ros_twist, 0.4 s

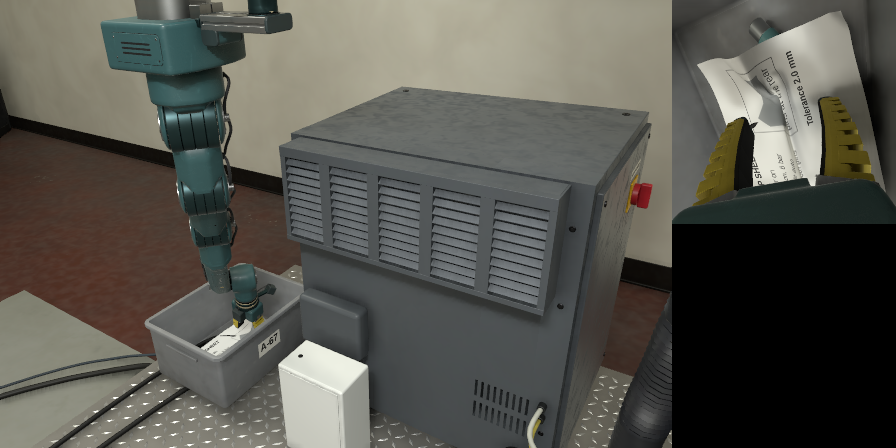R -226 284 93, -20 18 -96, 98 1 -20, 70. Camera 808 -681 1114, -53 73 -44, 82 57 -4

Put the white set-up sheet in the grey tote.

twist: {linear: {x: -0.008, y: -0.004, z: 0.166}, angular: {x: 0.00, y: 0.00, z: 0.00}}
gripper: {position: 0.070}
